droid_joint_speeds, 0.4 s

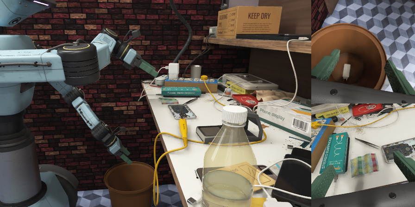R joints 90 13 -80 99 -144 94 81, 564 -1 889, 83 -3 -56, -4 -100 0, 110. L joints 28 33 -74 88 -4 -56 -96, 456 188 409, 64 6 -77, 10 -100 0, 85. Torso joints 48. Camera 457 -908 1027, 12 95 -29, 99 -13 0

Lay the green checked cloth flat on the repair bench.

[0.04, 0.02, 0.05, 0.09, 0.06, 0.09, 0.01, 0.00, 0.00, 0.00, 0.00, 0.00, 0.00, 0.00, 0.00, 0.22, 0.000]
